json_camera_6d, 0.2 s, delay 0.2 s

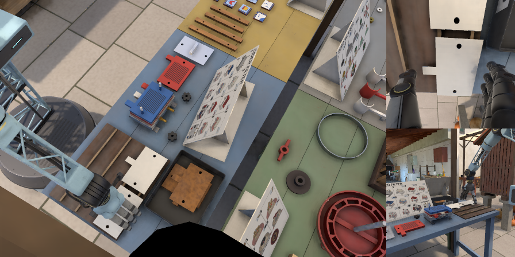R -297 293 1144, -1 42 91, 85 48 -21, 152, tips 0 -93 176, 30 91 178, 0 90 178, -30 90 178. Base. Camera 1222, 3 -41 -91
{"arm": {"position": [-0.297, 0.293, 1.144], "rotation": [0.527, -0.769, 0.362, 0.850, 0.484, -0.209], "gripper": 0.152, "thumb": [0.000, -0.093, 0.176], "index": [0.030, 0.091, 0.178], "middle": [0.000, 0.090, 0.178], "ring": [-0.030, 0.090, 0.178]}, "base": [0.000, 0.000, 0.000]}

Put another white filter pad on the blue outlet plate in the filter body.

{"arm": {"position": [-0.299, 0.302, 1.166], "rotation": [0.527, -0.769, 0.362, 0.850, 0.482, -0.212], "gripper": 0.152, "thumb": [0.000, -0.093, 0.176], "index": [0.030, 0.091, 0.178], "middle": [0.000, 0.090, 0.178], "ring": [-0.030, 0.090, 0.178]}, "base": [0.000, 0.000, 0.000]}
